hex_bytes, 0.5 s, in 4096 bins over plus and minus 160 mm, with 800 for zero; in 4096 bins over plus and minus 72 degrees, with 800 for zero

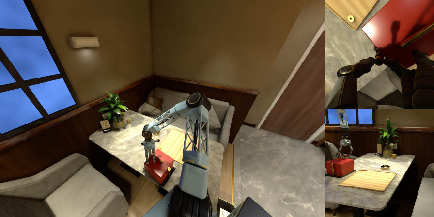R -123 917 640, 0 100 0, 20 0 -98, 21, tips 0 -25 175, 30 95 176, 0 19 178, -30 106 171. Base. Camera 1089, 0 55 84, 100 0 0

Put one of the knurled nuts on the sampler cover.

7F981B8267FE7FF91DF66800800800800800800800800800800800800800800800
